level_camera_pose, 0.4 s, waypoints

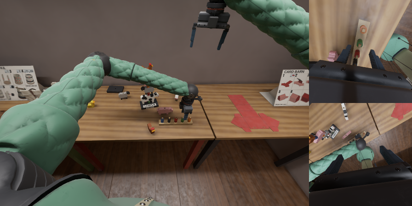R 233 195 572, 0 100 0, 96 0 -30, 110. L 204 639 527, 0 100 0, 2 0 -100, 56. Base. Camera 740, 0 70 71, 100 0 0
R558549393500600500596500470110 L551660382500600500502500400056 B500500500

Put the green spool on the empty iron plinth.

L551676383500600500502500400056
